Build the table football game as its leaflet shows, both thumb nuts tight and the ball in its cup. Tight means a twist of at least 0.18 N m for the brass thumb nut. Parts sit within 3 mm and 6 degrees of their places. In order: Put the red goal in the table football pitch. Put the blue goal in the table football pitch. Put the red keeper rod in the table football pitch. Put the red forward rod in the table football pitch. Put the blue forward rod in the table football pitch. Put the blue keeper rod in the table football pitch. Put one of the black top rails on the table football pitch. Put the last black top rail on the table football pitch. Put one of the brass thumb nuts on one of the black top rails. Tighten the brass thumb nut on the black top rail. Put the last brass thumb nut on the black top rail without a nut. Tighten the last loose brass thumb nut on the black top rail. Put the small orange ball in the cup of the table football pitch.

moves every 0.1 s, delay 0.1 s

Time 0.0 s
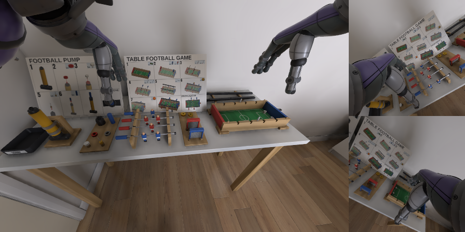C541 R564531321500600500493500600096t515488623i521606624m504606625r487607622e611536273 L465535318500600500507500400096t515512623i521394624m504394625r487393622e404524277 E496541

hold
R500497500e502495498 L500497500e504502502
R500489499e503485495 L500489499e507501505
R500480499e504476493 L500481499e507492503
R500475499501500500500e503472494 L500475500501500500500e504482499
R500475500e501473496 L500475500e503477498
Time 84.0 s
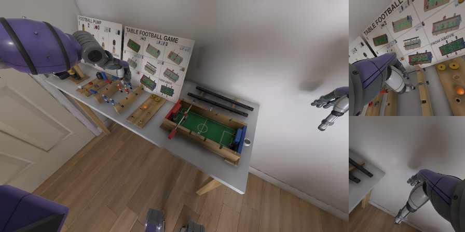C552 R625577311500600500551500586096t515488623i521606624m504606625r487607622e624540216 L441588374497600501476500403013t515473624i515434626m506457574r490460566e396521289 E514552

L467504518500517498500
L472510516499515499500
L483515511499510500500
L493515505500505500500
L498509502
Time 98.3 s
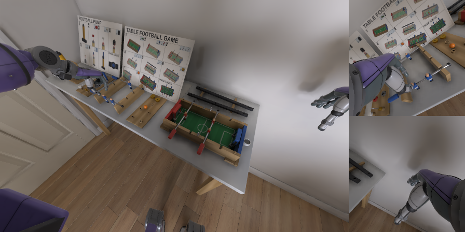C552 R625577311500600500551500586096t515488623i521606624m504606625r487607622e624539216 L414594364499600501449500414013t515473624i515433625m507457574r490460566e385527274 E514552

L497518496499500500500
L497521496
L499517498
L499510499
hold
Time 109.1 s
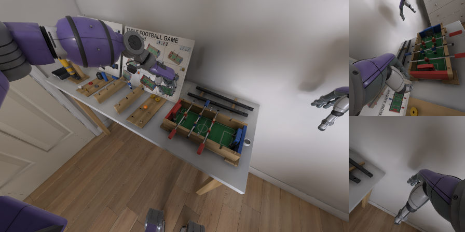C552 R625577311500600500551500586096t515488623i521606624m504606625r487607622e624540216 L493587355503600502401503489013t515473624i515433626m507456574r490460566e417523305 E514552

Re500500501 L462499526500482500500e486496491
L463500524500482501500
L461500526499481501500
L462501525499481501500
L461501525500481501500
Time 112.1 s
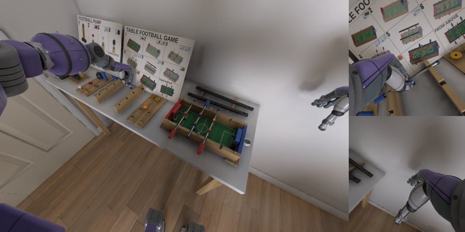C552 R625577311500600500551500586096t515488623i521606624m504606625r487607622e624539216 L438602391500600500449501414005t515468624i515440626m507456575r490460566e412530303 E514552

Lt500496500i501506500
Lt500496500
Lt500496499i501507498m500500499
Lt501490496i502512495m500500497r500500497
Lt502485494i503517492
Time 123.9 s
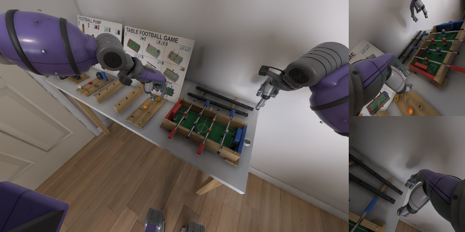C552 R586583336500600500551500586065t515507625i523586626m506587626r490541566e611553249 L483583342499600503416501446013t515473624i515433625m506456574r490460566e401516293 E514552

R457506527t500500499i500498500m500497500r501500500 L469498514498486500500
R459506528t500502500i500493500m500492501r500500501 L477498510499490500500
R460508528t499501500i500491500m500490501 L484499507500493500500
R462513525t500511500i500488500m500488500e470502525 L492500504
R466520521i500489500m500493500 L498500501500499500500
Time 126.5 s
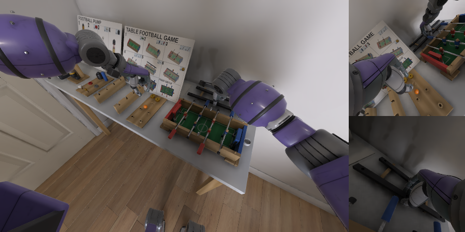C552 R556609357500600500551500586016t515532624i524564625m506563625r490540566e583564271 L470582348500600500429500430013t515473624i515433625m506456574r490460566e394519287 E514552

Rt500502500i500496500m500495500
Rt500499500i500495500m500501500
Rt501506498i499499499m500498498
R500499500t501514495i499497498m500495497r500500498
R499496500t502520493i499494497m500491496r500500497
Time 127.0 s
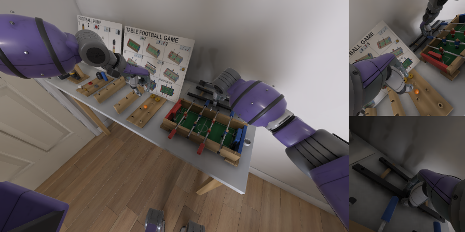C552 R556609357500600500551500586013t515533625i524560625m506561625r490540566e583564271 L470582348500600500429500430013t515473624i515433625m506456574r490460566e394519287 E514552

R499493500
R500490500t501516495i499492498r500500497e504493501
R501489500r500500497
R501488500
R500491499r500501497
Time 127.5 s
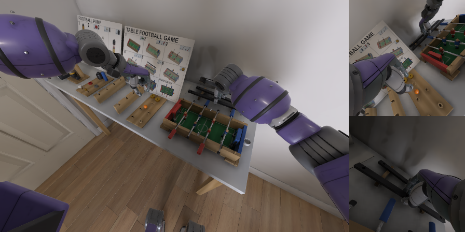C552 R556605357500600500551500586011t515535624i524561625m507561625r490541561e584562272 L470582348500600500429500430013t515473624i515433625m506456574r490460566e394519287 E514552

R500494500
hold
Rr500501497
hold
R500497500
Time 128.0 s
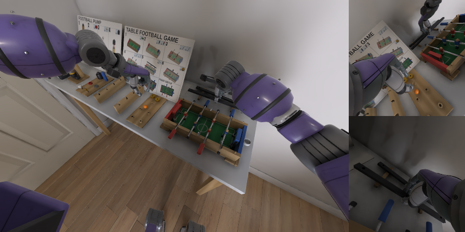C552 R556603357500600500551500586011t515535624i524561625m507561625r490542557e584561272 L470582348500600500429500430013t515473624i515433625m506456574r490460566e394519287 E514552

R500485499
R500472498
R496462493
R490461485501499500500
R482475473e508495497
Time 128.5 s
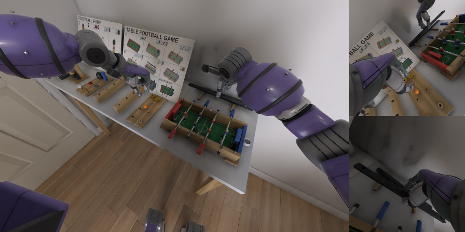C552 R555591355500600500550500586011t515535624i524561625m507561625r490542556e586558273 L470582348500600500429500430013t515473624i515433625m506456574r490460566e394519287 E514552

R477492463e508503493
R477505462500500499500
R479510467
R487514479
R494515491
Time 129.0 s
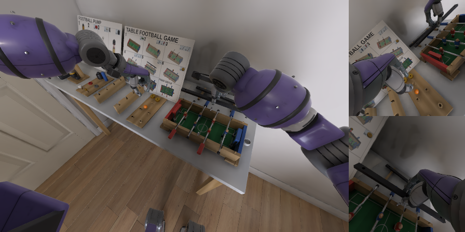C552 R544589339501600502550498587011t515535624i524561625m507561625r490542556e589560270 L470582348500600500429500430013t515473624i515433625m506456574r490460566e394519287 E514552

R499510498
hold
hold
hold
R500501500
R499503499
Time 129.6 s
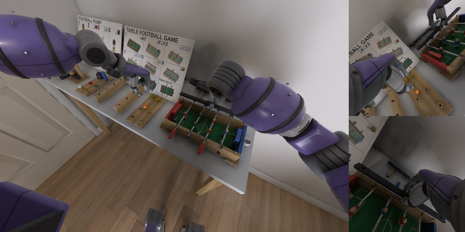C552 R544592337501600501550498587011t515535624i524561625m507561625r490542556e588563269 L470582348500600500429500430013t515473624i515433625m506456574r490460566e394519287 E514552

R499505499
R499505499
R500505499
R500506499
R500506499
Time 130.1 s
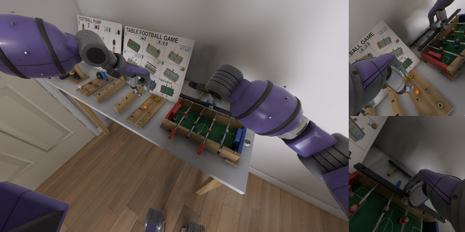C552 R544595337501600501550498587011t515535624i524561625m507561625r490542556e588564268 L470582348500600500429500430013t515473624i515433625m506456574r490460566e394519287 E514552

R500505500
R500504500
R500503499
R501503499
R501503500
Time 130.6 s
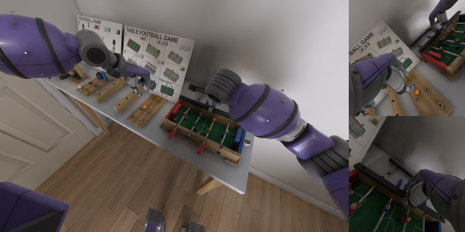C552 R544597337501600502550498587011t515535624i524561625m507561625r490542556e588565267 L470582348500600500429500430013t515473624i515433625m506456574r490460566e394519287 E514552

hold
R500502500
R500502500
R500502500
R500502500
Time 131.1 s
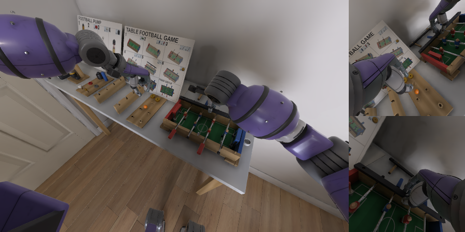C552 R544598337501600501550498587011t515535624i524561625m507561625r490542556e588565267 L470582348500600500429500430013t515473624i515433625m506456574r490460566e394519287 E514552

R499502500
R499502500
R499502500
hold
R500501500
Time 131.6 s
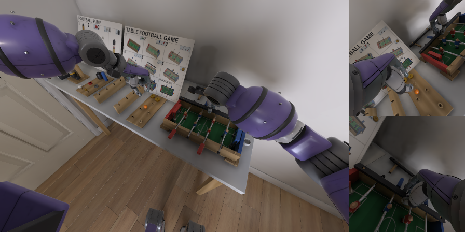C552 R543599337501600502550498587011t515535624i524561625m507561625r490542556e588566267 L470582348500600500429500430013t515473624i515433625m506456574r490460566e394519287 E514552

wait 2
Rt501511497i499494498m499494498r500501500
Rt500503499i500498499m500498499r500501500
Rt500499500i500501500m500501500r500499500
Rt500499500i500502500r500499500
Rt500498500i500502500m500502500
R500501500t500498500i500502500m500502500
Rt500493500i500506500m500507500r500500502
R500500500t500491500i500508500m500509500r500499505
Rt500492500m500507500r500498507
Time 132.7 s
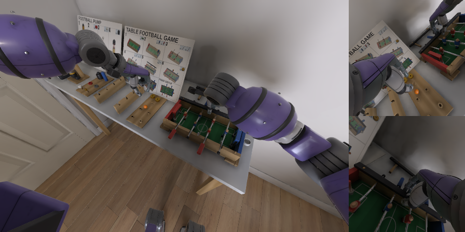C552 R543599337501600501550498587019t515530624i524565625m507565625r490542556e588566267 L470582348500600500429500430013t515473624i515433625m506456574r490460566e394519287 E514552

Rm499503500r500498506
Rr500499505
Rr500500503
R500497500
R500485499
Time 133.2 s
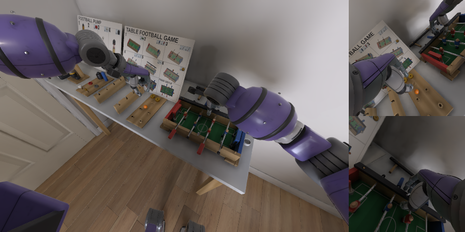C552 R543599337501600501550498587034t515523624i524571625m506571625r490540565e588566267 L470582348500600500429500430013t515473624i515433625m506456574r490460566e394519287 E514552

R502474502t500502500r500500501e502486507
R509471514500501500500t500501500i500499500m500499500e502481510
R519476527500502500500i499500500m500501500
R527487535499503501500t500505499i499498500m500498500r500500499
R532495540499503501500t500502500i500498500m500498500r500501500
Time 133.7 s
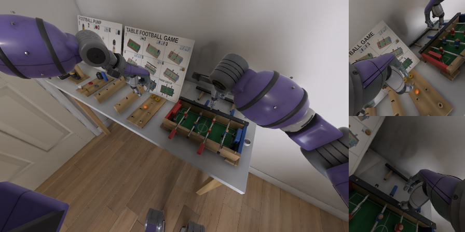C552 R547589342501600501551498586032t515524624i524571625m506571625r490540566e588560271 L470582348500600500429500430013t515473624i515433625m506456574r490460566e394519287 E514552

R534499541500503500500t500503500i500499500m500498500r500500499
R534500541500503500500t501507499i500496499m500496499r500500498
R530507539501503500500t500501500i500499500m500499500r500499500e490488511
R524517532501502500500t500506498i500496499m500497499r500500499
R516528521t499496501i500500501m500500501r500500502
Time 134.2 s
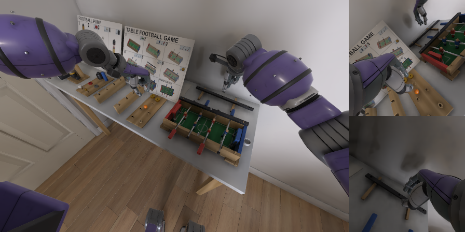C552 R564588363500600499556501583022t516530624i523567625m506567625r490540564e584553276 L470582348500600500429500430013t515473624i515433625m506456574r490460566e394519287 E514552

R507534509
R501530502
R500522500
R500511500
hold
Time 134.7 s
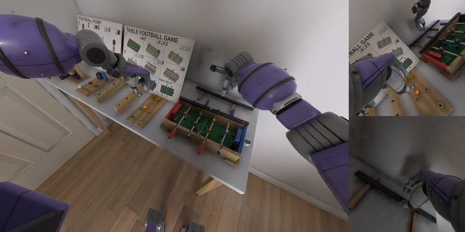C552 R568602369500600500556500583026t515526625i524567626m506568626r490540566e581557277 L470582348500600500429500430013t515473624i515433625m506456574r490460566e394519287 E514552

hold
R500501500
R500507501
R499514502500501500500
R500516501
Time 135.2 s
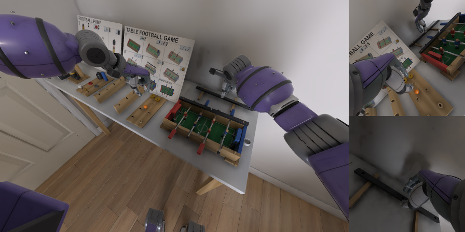C552 R568605369500600500556500583026t515526625i524567626m506568626r490540566e580558276 L470582348500600500429500430013t515473624i515433625m506456574r490460566e394519287 E514552

R500513500
hold
R500502500
R500500500
Rt500506500i500494500m500495500
hold
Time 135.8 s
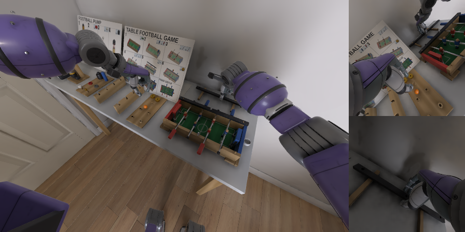C552 R568609369500600500557500582026t515526625i524567626m506567626r490540566e579560276 L470582348500600500429500430013t515473624i515433625m506456574r490460566e394519287 E514552

Rt500506500i500494500m500494500
Rt500505500i500494500m500494500
Rt500505500i500494500m500494500
Rt500502499i500498499m500499499
Rt501508497i499496498m500497498r500500499
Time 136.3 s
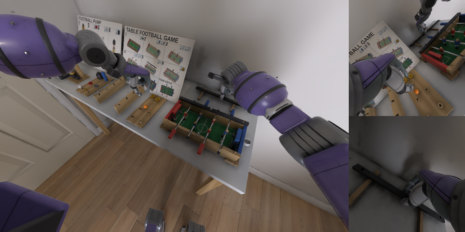C552 R568609369500600500557500582013t515532625i524560627m506560626r490540566e579560276 L470582348500600500429500430013t515473624i515433625m506456574r490460566e394519287 E514552

Rt502515495i499494497m500495497r500500497
Rt502519493i498491497m500492496
Rt502518494r500500497
Rr500500497
hold
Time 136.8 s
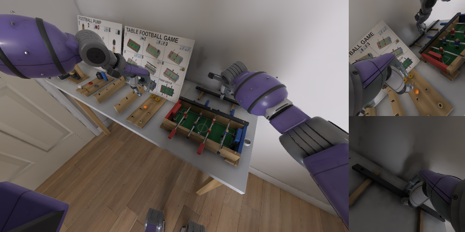C552 R568609369500600500557500582011t515534624i523560626m507560625r490540563e579560276 L470582348500600500429500430013t515473624i515433625m506456574r490460566e394519287 E514552

R500498500r500500497
R500494500
R500491500r500501497
R500489500
R500488500
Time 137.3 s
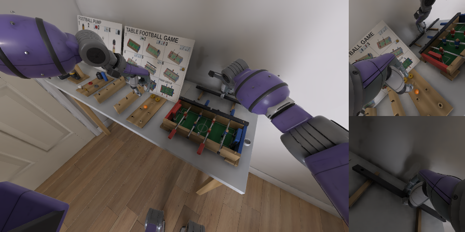C552 R568606369500600500557500582011t515534624i523560626m507560625r490541559e579559276 L470582348500600500429500430013t515473624i515433625m506456574r490460566e394519287 E514552

R500488501m499492497r500501498
R500491501
hold
Rr500501499
hold
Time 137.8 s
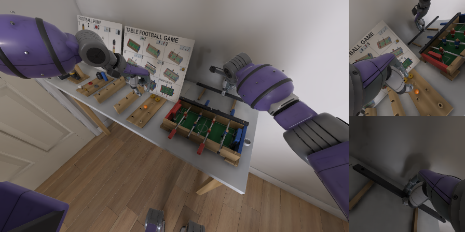C552 R568602369500600500557500582011t515534624i523560626m506560625r490542556e580557277 L470582348500600500429500430013t515473624i515433625m506456574r490460566e394519287 E514552

hold
R500487500
R499473499e506486503
R495460495
R490459488
R483469476500499500500
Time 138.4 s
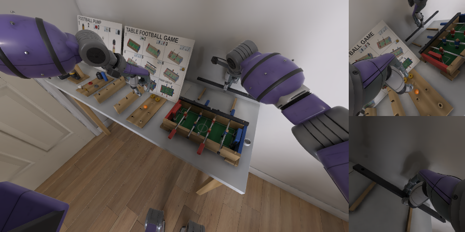C552 R567590368500600501557499582011t515534624i523560626m506560625r490543556e582553278 L470582348500600500429500430013t515473624i515433625m506456574r490460566e394519287 E514552

R476487463500498500500
R473501456
R470504454500499500500e511513487
R470504455500499500500e508511489
R471502457499498500500e504510492
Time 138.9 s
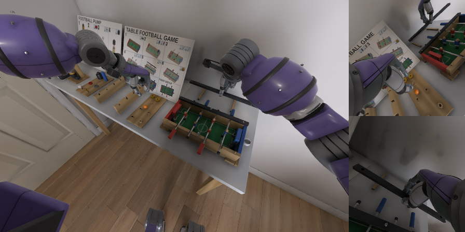C552 R554585348501600502555498583011t515534624i523560626m506560625r490543556e588556272 L470582348500600500429500430013t515473624i515433625m506456574r490460566e394519287 E514552

R471502456499498500500e500511494
R471501456e497511496
R470500456500499500500e497505500
R470500457500499500500e499493505
R471500457500498500500e501478511
